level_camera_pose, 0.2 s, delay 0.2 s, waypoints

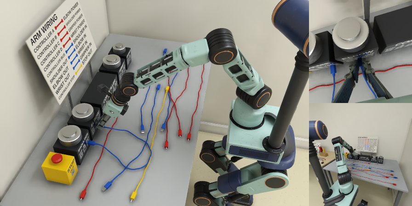R -229 998 938, -48 87 12, 24 0 97, 13. Base. Camera 1055, 0 68 73, 100 0 0
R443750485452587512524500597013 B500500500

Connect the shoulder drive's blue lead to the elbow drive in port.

R443749484451587512524500597025
